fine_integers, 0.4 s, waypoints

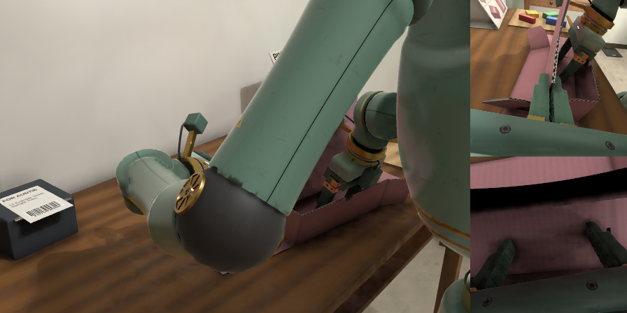R 330 43 17, 34 9 -93, 25 -97 0, 89. L 330 231 118, 22 -94 -25, -97 -21 -9, 2. Base. Camera -317 619 463, 81 -44 -38, -48 -88 0
32999,4347,1730,-30213,-3836,-5563,8946,33010,23143,11760,15430,-13364,12797,219,0,0,0

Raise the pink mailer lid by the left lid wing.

33052,4219,413,-30347,-3530,-5390,8951,33920,23306,13096,15822,-13006,12430,0,2,0,2
